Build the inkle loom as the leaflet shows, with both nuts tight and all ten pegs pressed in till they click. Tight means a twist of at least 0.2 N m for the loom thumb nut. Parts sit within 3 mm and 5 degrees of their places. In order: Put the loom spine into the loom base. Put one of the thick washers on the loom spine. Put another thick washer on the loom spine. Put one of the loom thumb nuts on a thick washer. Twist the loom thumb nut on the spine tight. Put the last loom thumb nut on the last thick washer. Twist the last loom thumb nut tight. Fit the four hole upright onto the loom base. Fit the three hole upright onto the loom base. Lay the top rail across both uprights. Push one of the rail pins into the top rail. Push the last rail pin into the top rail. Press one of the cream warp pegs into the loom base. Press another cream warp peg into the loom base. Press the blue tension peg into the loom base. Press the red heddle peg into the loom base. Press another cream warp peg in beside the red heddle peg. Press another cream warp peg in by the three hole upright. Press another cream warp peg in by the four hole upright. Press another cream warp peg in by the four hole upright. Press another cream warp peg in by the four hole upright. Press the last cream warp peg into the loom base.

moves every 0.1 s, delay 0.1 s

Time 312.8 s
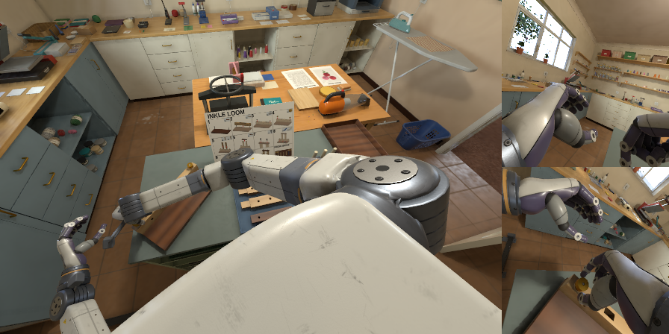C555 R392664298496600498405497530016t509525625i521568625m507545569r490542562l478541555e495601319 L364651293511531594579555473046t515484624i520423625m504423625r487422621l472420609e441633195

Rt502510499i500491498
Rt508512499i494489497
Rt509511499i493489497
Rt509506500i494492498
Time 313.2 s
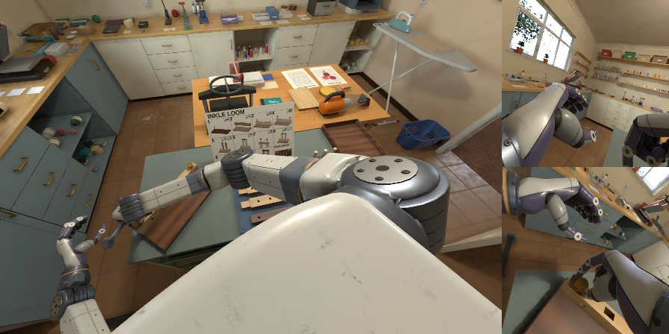C555 R392664298496600498405497530001t501536625i530559625m507545569r490542562l478541555e495601319 L364651293511531594579555473046t515484624i520423625m504423625r487422621l472420609e441633195

Rt510506499
Rt511506499i495493497
Rt511507498i494493497
Rt511508497i493492496
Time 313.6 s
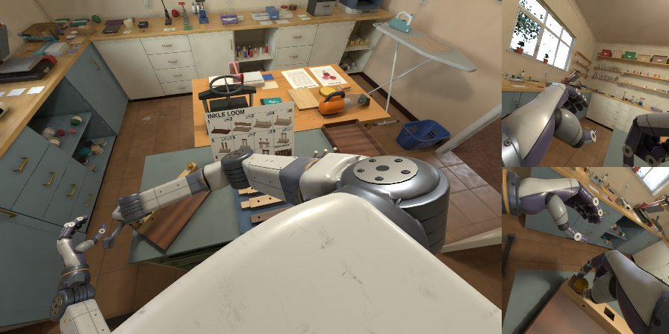C555 R392663298496600498405497530003t503534625i527560626m507545569r490542562l478541555e495601319 L364651293511531594579555473046t515484624i520423625m504423625r487422621l472420609e441633195

Rt511509497
Rt511510497i495491497
Ri496490497
Rt508512497
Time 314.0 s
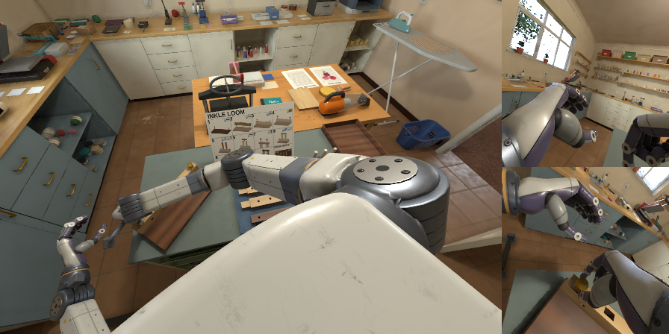C555 R392664298496600498405497530010t511530625i519563625m507545569r490542562l478541555e495601319 L364651293511531594579555473046t515484624i520423625m504423625r487422621l472420609e441633195

Rt502498500i498503500
Rt501496499i500505500
Rt499496499i502505500
Rt493498500i506502500
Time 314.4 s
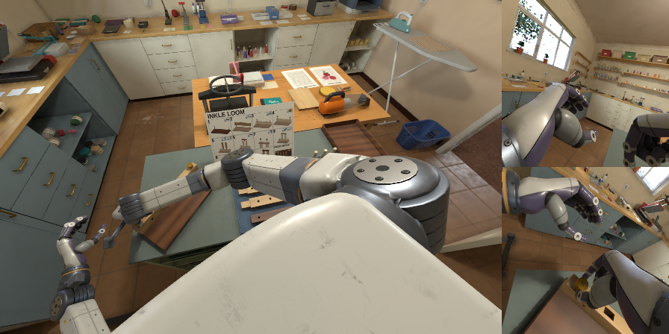C555 R392664298496600498405497530013t515527625i515566625m507545569r490542562l478541555e495601319 L364651293511531594579555473046t515484624i520423625m504423625r487422621l472420609e441633195

Rt487502500i512497500
Rt485507500i514493500
Rt490509500i510492500
Rt498510500i502492499
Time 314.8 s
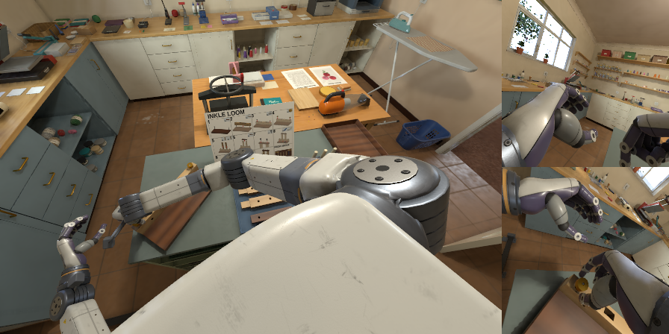C555 R392664298496600498405497530013t503527625i527566626m507545569r490542562l478541555e495601319 L364651293511531594579555473046t515484624i520423625m504423625r487422621l472420609e441633195

Rt506511499i495490497
Rt509512499i493489497
Rt510506500i495492498
Rt510506499
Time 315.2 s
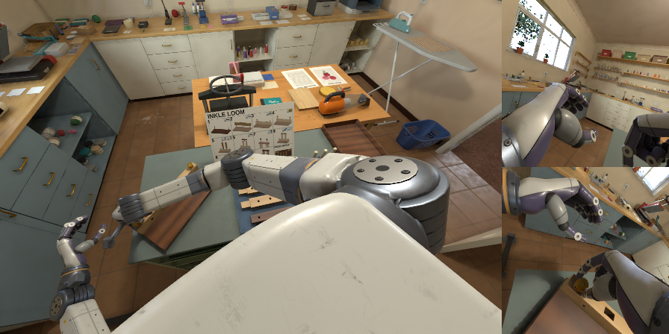C555 R392664298496600498405497530001t501536625i528559625m507545569r490542562l478541555e495601319 L364651293511531594579555473046t515484624i520423625m504423625r487422621l472420609e441633195

Rt510506499i495493497
R500501500t511506498i494493496
Rt511507498i493493496
Rt512508497i494492496
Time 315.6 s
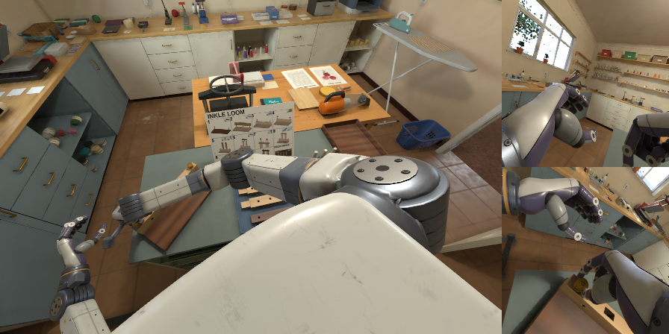C555 R392664298496600498405497530004t503534625i526560626m507545569r490542562l478541555e495601319 L364651293511531594579555473046t515484624i520423625m504423625r487422621l472420609e441633195

Rt512510497i495491497
Rt511511497i495490497
Rt510512497
Rt504500500i497501500
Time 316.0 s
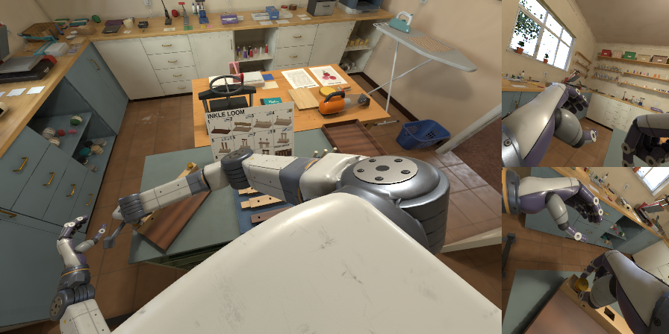C555 R392664298496600498405497530010t511529625i518564625m507545569r490542562l478541555e495601319 L364651293511531594579555473046t515484624i520423625m504423625r487422621l472420609e441633195

Rt502497499i499504500
Rt501496499i501505500
Rt497498500i505503500
Rt490501500i510499500
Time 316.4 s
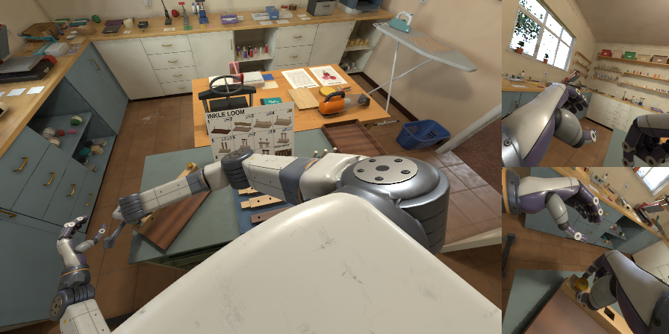C555 R392664298496600498405497530014t514526625i515567625m507545569r490542562l478541555e495601319 L364651293511531594579555473046t515484624i520423625m504423625r487422621l472420609e440633195

Rt485506500i513495500
Rt487508500i512493500
Rt494509500i505492500
Rt503510499i498490498
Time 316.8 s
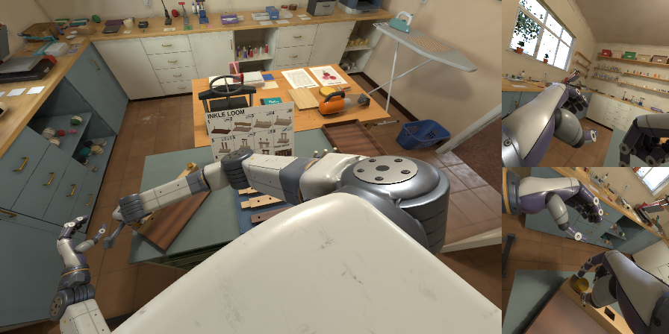C555 R392664298496600498405497530012t503528625i527566625m507545569r490542562l478541555e495601319 L364651293511531594579555473046t515484624i520423625m504423625r487422621l472420609e441633195

Rt509512499i494488497
Rt511507499i494491497
hold
Rt511506499i495492497
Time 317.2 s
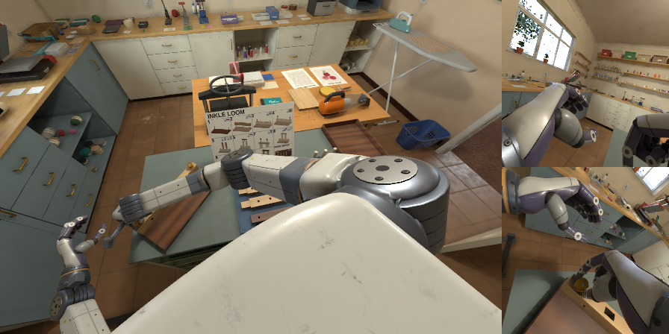C555 R392664298496600498405497530001t501536625i529559625m507545569r490542562l478541555e495601319 L364651293511531594579555473046t515484624i520423625m504423625r487422621l472420609e441633195

Rt511507499i495492497
Rt512507498i494492496
Rt512508498i493492497
Rt512508497i493491496
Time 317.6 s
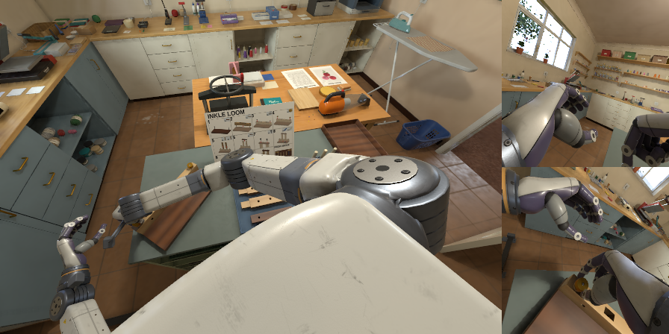C555 R392664298496600498405497530005t504533625i526561626m507545569r490542562l478541555e495601319 L364651293511531594579555473046t515484624i520423625m504423625r487422621l472420609e441633195

Rt511510497
Rt510511497i496489497
Rt505499500i497500500
Rt504497500i498503500
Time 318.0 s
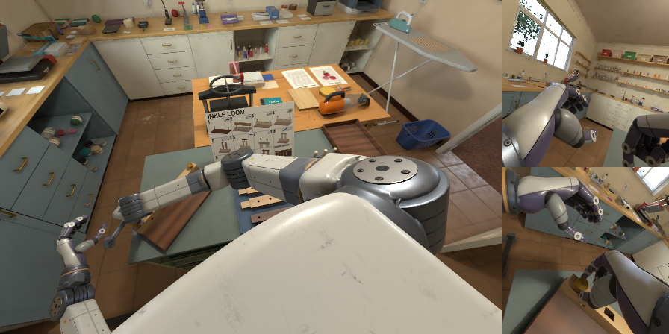C555 R392664298496600498405497530010t511529625i517564625m507545569r490542562l478541555e495601319 L364651293511531594579555473046t515484624i520423625m504423625r487422621l472420609e441633195

Rt502496500i500504500
Rt499497500i502503500
Rt493500500i508501500
Rt487504500i513496500
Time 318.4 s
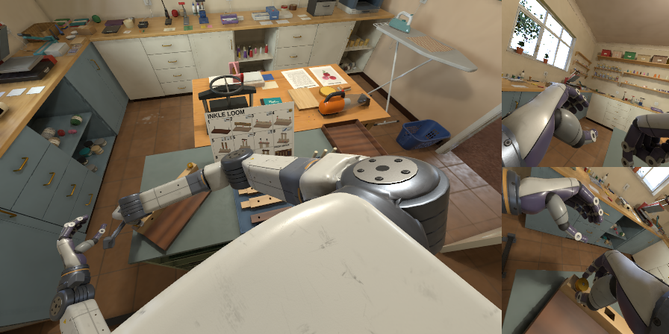C555 R392664298496600498405497530016t514526625i516568625m507545569r490542562l478541555e495601319 L364651293511531594579555473046t515484624i520423625m504423625r487422621l472420609e441633195

Rt486507500i514493500
Rt491508499i508492499
Rt500509499i501491498
Rt507511499i495489497
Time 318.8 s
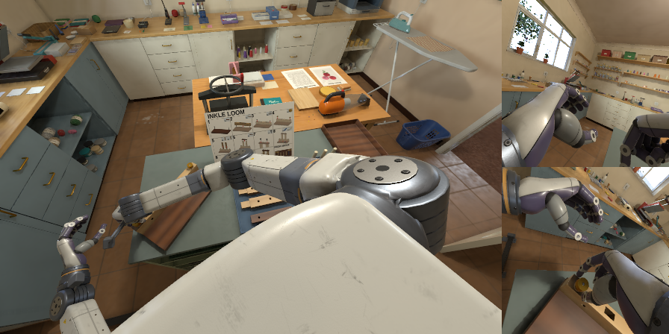C555 R392664298496600498405497530008t499531625i531563625m507545569r490542562l478541555e495601319 L364651293511531594579555473046t515484624i520423625m504423625r487422621l472420609e441633195

Rt509511499i493489497
Rt509507500i494492498
Rt510506500i495493498
Rt510507499i495493497
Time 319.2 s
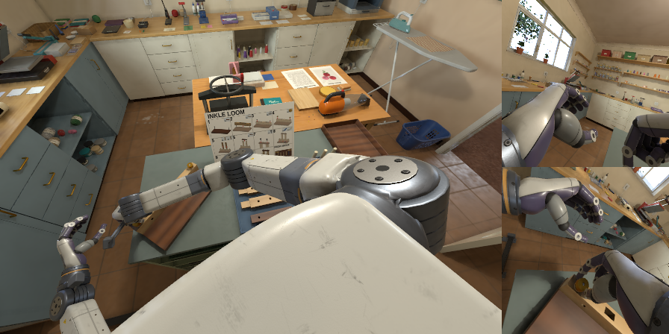C555 R392664298496600498405497530002t502535625i528559625m507545569r490542562l478541555e495601319 L364651293511531594579555473046t515484624i520423625m504423625r487422621l472420609e441633195

Rt511507498i495492497
Rt511508497i494492496
Rt511509497i494492496
Rt511510497i494491497
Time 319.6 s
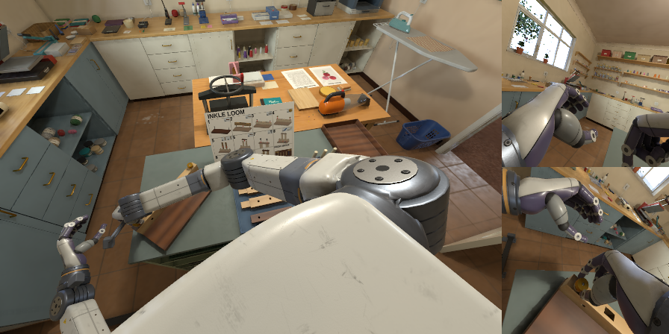C555 R392664298496600498405497530007t506531625i524562626m507545569r490542562l478541555e495601319 L364651293511531594579555473046t515484624i520423625m504423625r487422621l472420609e441633195

Rt510511497i495490497
hold
Rt503499500i498502500
Rt500496500i499505500
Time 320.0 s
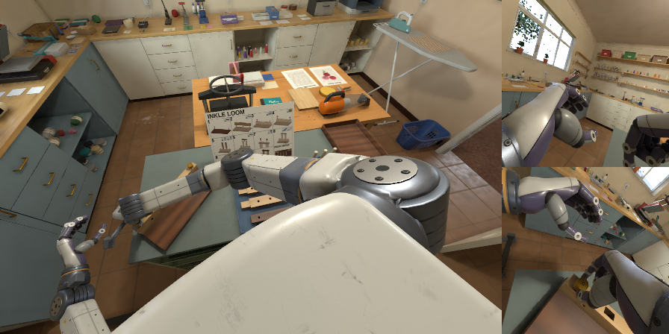C555 R392664298496600498405497530010t514529625i516564625m507545569r490542562l478541555e495601319 L364651293511531594579555473046t515484624i520423625m504423625r487422621l472420609e440633195

Rt499496499i501505500
Rt494498500i505503500
Rt489502500i511498500
Rt486506500i514494500
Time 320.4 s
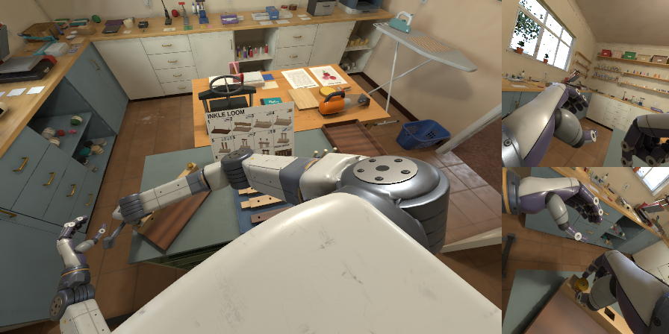C555 R392664298496600498405497530016t513525625i517569625m507545569r490542562l478541555e495601319 L364651293511531594579555473046t515484624i520423625m504423625r487422621l472420609e441633195

Rt489508500i511492500
Rt496509499i504492499
Rt504511499i497490498
Rt509512499i493488497
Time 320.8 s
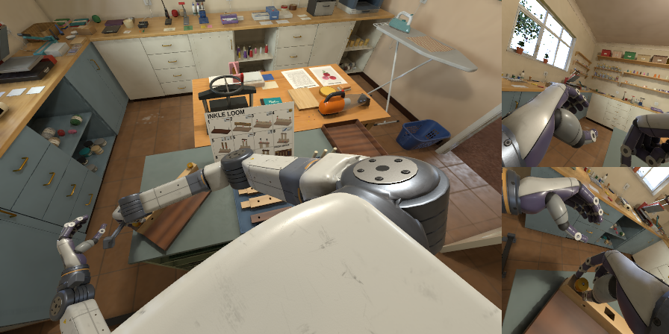C555 R392664298496600498405497530008t499531625i531562625m507545569r490542562l478541555e495601319 L364651293511531594579555473046t515484624i520423625m504423625r487422621l472420609e441633195

Rt510506500i494492498
hold
Rt510506499i495493497
Rt511506498
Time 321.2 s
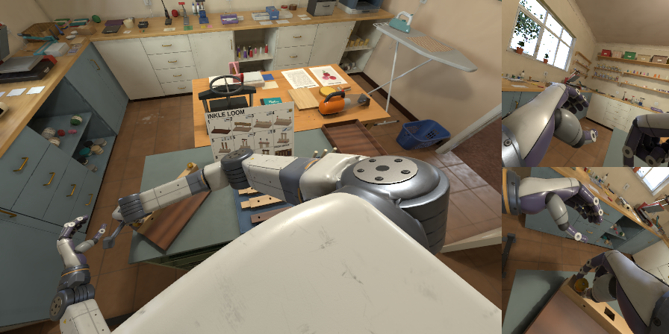C555 R392664298496600498405497530002t502535625i527559626m507545569r490542562l478541555e495601319 L364651293511531594579555473046t515484624i520423625m504423625r487422621l472420609e441633195

Rt511507498i494493497
Rt512508497i494492496
Rt512509497i494492496
Rt511510497i495491497
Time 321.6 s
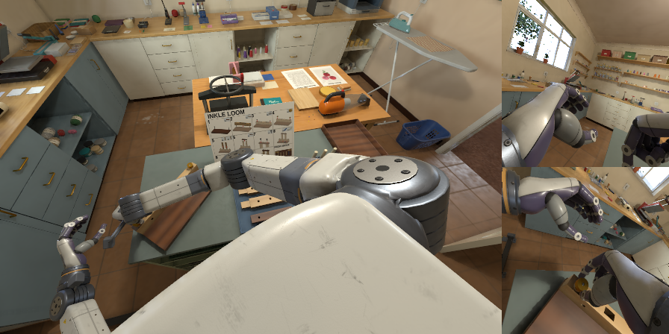C555 R392664298496600498405497530008t507531625i522562626m507545569r490542562l478541555e495601319 L364651293511531594579555473046t515484624i520423625m504423625r487422621l472420609e441633195

Rt510512497i496490497
Rt504500500i496501500
Rt502497500i498504500
Rt501496500i499505500
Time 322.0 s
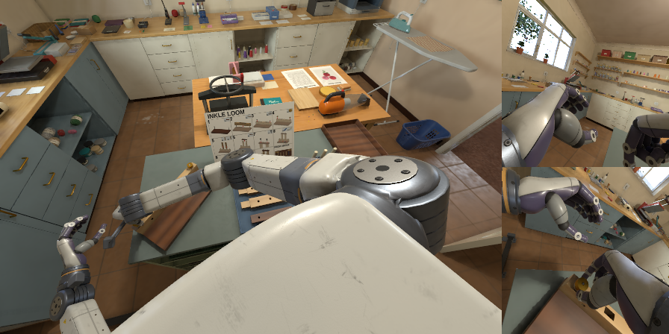C555 R392664298496600498405497530011t514528625i515565625m507545569r490542562l478541555e495601319 L364651293511531594579555473046t515484624i520423625m504423625r487422621l472420609e440633195

Rt498498500i504503500
Rt491500500i509500500
Rt486505500i513496500
Rt486507500i513493500
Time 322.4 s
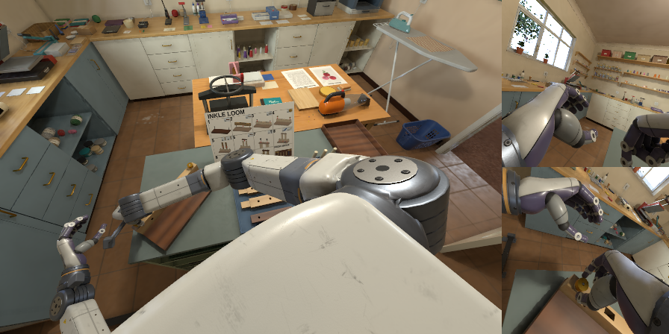C555 R392664298496600498405497530017t511525625i519569625m507545569r490542562l478541555e495601319 L364651293511531594579555473046t515484624i520423625m504423625r487422621l472420609e441633195

Rt493509499i507492499
Rt502510499i500491498
Rt508512499i494489497
Rt509511499i493489497
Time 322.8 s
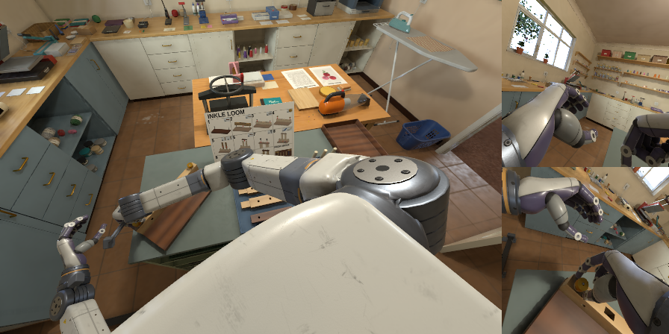C555 R392664298496600498405497530003t500534625i530560625m507545569r490542562l478541555e495601319 L364651293511531594579555473046t515484624i520423625m504423625r487422621l472420609e441633195

Rt510507500i495492498
Rt510506499i495492498
Rt511506499i495493497
Rt512507498i494493497
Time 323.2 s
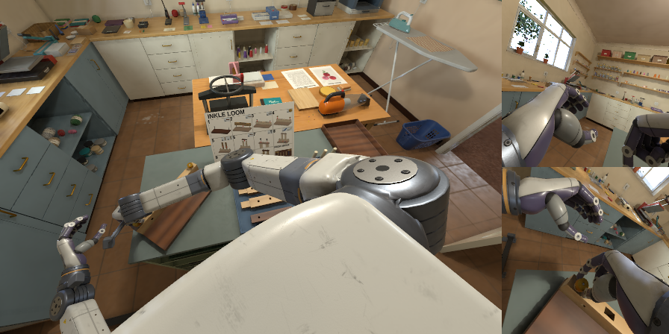C555 R392664298496600498405497530003t502535625i527560625m507545569r490542562l478541555e495601319 L364651293511531594579555473046t515484624i520423625m504423625r487422621l472420609e441633195

Rt512508497i494492496
Rt512509497i494492496
Rt512510497i495491497
Ri496490497
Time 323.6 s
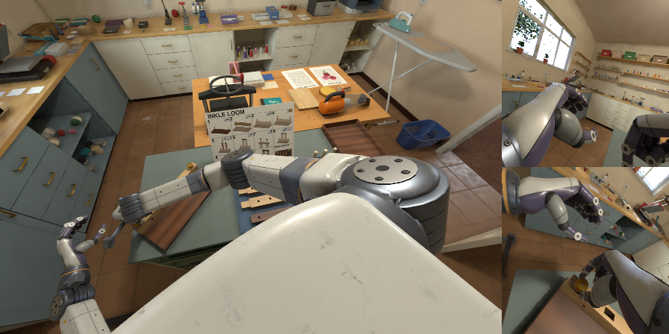C555 R392664298496600498405497530009t508530625i521563625m507545569r490542562l478541555e495601319 L364651293511531594579555473046t515484624i520423625m504423625r487422621l472420609e441633195

Rt509512497
Rt503498500i498502500
Rt502496500i499505500
Rt499496500i501505500
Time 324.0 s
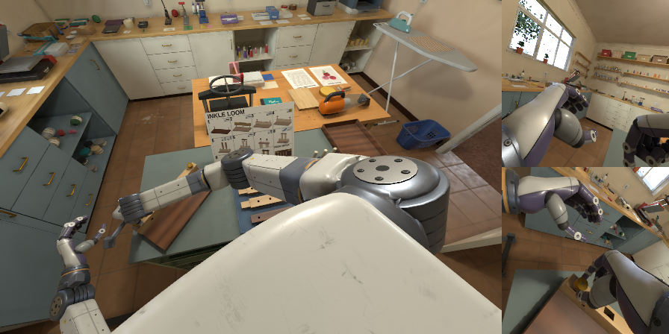C555 R392664298496600498405497530011t514529625i516564625m507545569r490542562l478541555e495601319 L364651293511531594579555473046t515484624i520423625m504423625r487422621l472420609e440633195

R500500499t494499500i506502500
Rt488503500i512497500
Rt486507500i514493500
Rt490508500i510492500
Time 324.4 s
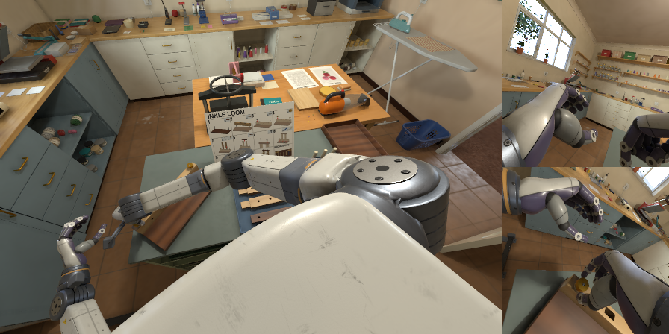C555 R392664298496600498405497530016t508526625i522568625m507545569r490542562l478541555e495601319 L364651293511531594579555473046t515484624i520423625m504423625r487422621l472420609e441633196

Rt498509499i502492499
Rt506511499i496490498
Rt509512499i493488497
Rt510507500i494491498
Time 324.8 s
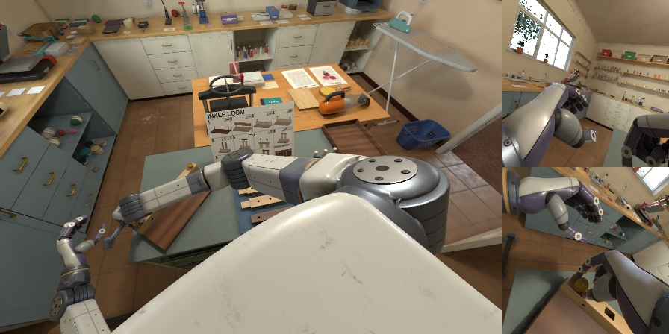C555 R392664298496600498405497530002t500535625i530560625m507545569r490542562l478541555e495601319 L364651293511531594579555473046t515484624i520423625m504423625r487422621l472420609e441633195

Rt510506499
Rt511506499i495492497
Rt511507498i494492496
Rt511508498i493492496
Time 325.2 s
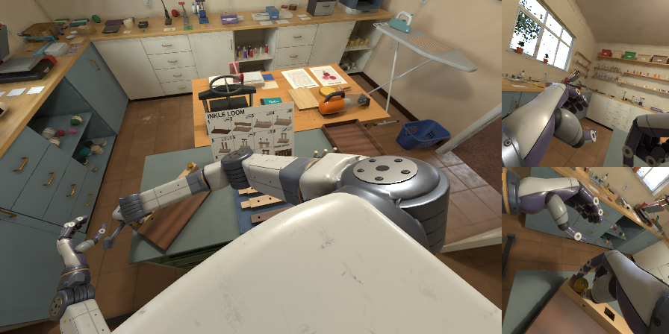C555 R392664298496600498405497530004t502534625i527561626m507545569r490542562l478541555e495601319 L364651293511531594579555473046t515484624i520423625m504423625r487422621l472420609e441633195

Rt511509497i493491496
Rt511510497i494490496
Rt510511496i496489496
hold
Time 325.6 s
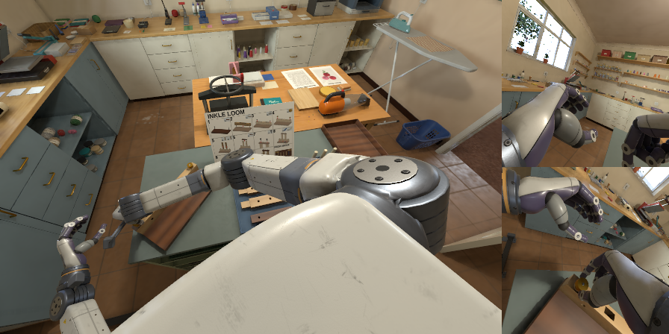C555 R392664298496600498405497530009t509530625i520564626m507545569r490542562l478541555e495601319 L364651293511531594579555473046t515484624i520423625m504423625r487422621l472420609e441633195

Rt503499500i498501500
Rt501496500i499504500
Rt500496500i499505500
Rt496497500i504503500
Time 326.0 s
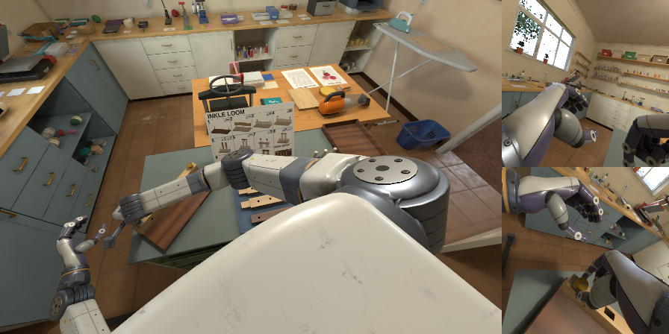C555 R392664298496600498405497530013t514528625i515566625m507545569r490542562l478541555e495601319 L364651293511531594579555473046t515484624i520423625m504423625r487422621l472420609e441633195

Rt490501500i510499500
Rt486505500i514495500
Rt487508500i512493500
Rt494509499i505492499
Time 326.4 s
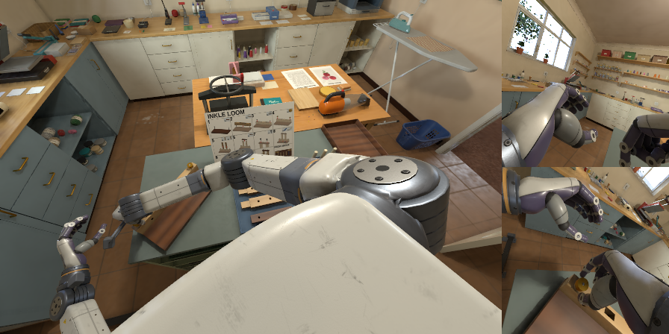C555 R392664298496600498405497530016t508526625i522568625m507545569r490542562l478541555e495601319 L364651293511531594579555473046t515484624i520423625m504423625r487422621l472420609e441633195

Rt503511499i498490498
Rt509512499i494488497
Rt510507500
Rt510506500i495492498
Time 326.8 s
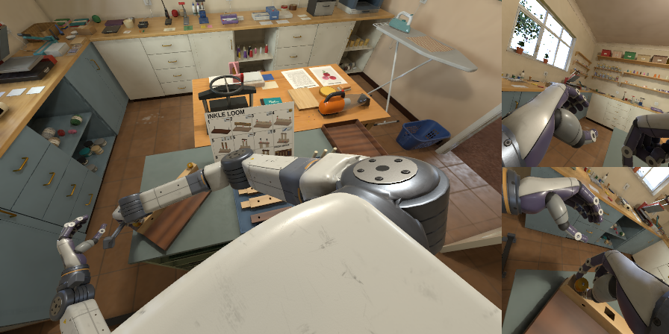C555 R392664298496600498405497530001t501536624i529559625m507545569r490542562l478541555e495601319 L364651293511531594579555473046t515484624i520423625m504423625r487422621l472420609e441633195

Rt510506499i495493497
Rt510506499i494493497
Rt511506498i494492497
Rt511507498i493492497
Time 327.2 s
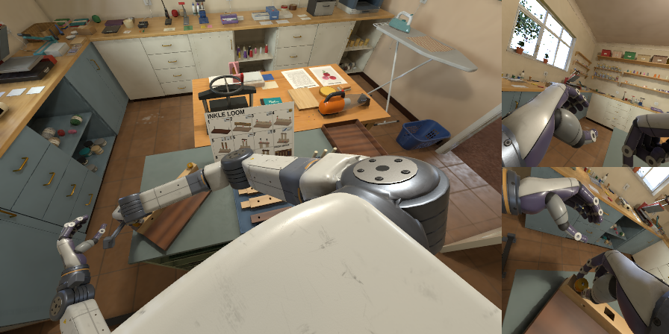C555 R392664298496600498405497530004t504534625i526561625m507545569r490542562l478541555e495601319 L364651293511531594579555473046t515484624i520423625m504423625r487422621l472420609e441633195

Rt512508497i494492496
Rt511510497i494491496
Rt511511497
Rt505499500i496501500
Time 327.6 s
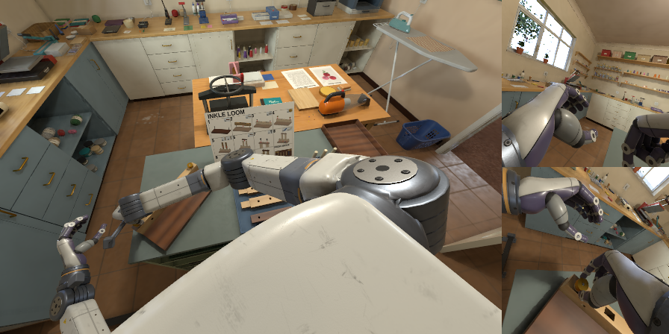C555 R392664298496600498405497530009t509530625i519564625m507545569r490542562l478541555e495601319 L364651293511531594579555473046t515484624i520423625m504423625r487422621l472420609e441633195

Rt504497500i498503500
Rt504495500i499505500
Rt500497500i502504500
Rt493499500i508501500
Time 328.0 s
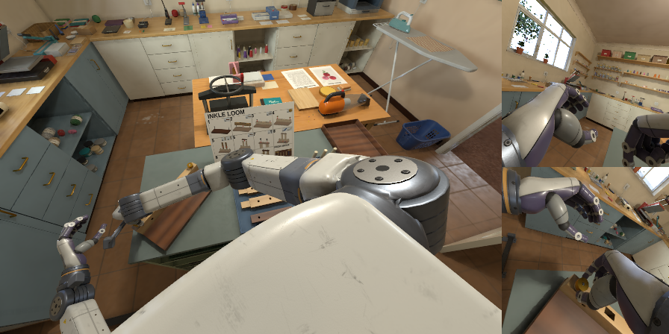C555 R392664298496600498405497530013t513527625i515566625m507545569r490542562l478541555e495601319 L364651293511531594579555473046t515484624i520423625m504423625r487422621l472420609e441633195

Rt487504500i513496500
Rt485507500i513493500
Rt491508500i508492500
Rt500510499i501491499
